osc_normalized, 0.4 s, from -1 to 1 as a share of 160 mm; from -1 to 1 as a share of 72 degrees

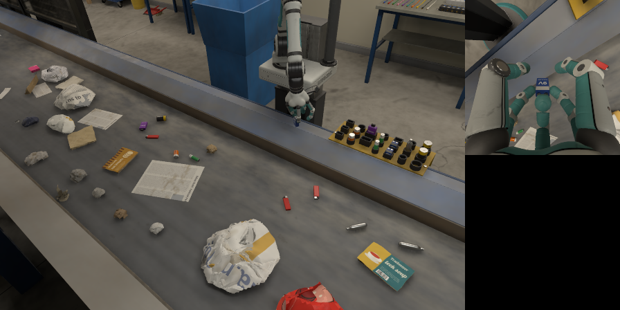R 341 261 246, -9 5 -99, 99 5 -9, 43, tips 0 -46 147, 44 -15 147, 12 18 149, 13 -17 93, -20 -6 149. Base. Camera 1477 934 1189, -53 -53 -66, -65 76 -8

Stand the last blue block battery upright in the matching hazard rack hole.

[-0.281, 0.672, 0.104, -0.019, -0.044, 0.117, 0.47, 0.000, 0.000, 0.000, 0.000, 0.000, 0.000, 0.000, 0.000, 0.000, 0.000, 0.000, 0.000, 0.000, 0.000, 0.000, 0.000, 0.000, 0.000]
